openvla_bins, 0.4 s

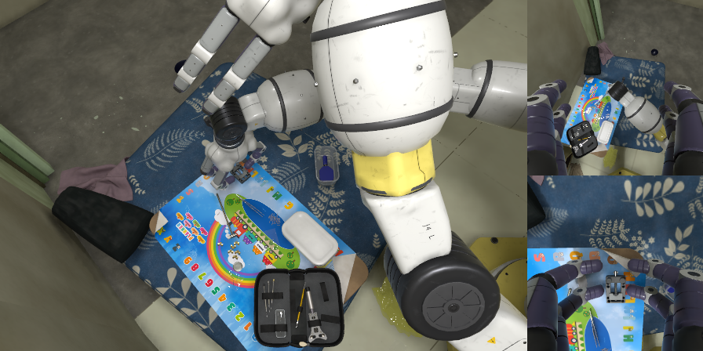R -99 -27 1255, -3 35 94, 73 -63 26, 46, tips 29 -36 213, 29 36 213, -29 36 213, -29 -36 213. L -55 -230 668, -43 17 88, 47 -79 38, 202, tips 29 117 235, 29 -117 235, -29 -117 235, -29 117 235. Camera 1454, -9 -46 -88

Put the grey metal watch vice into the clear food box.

128 128 128 128 128 128 21 128 132 128 128 124 128 128 132 129 128 124 129 128 128 128 128 128 128 255 128 128 128 128 128 128 128 128 128 128 128 128
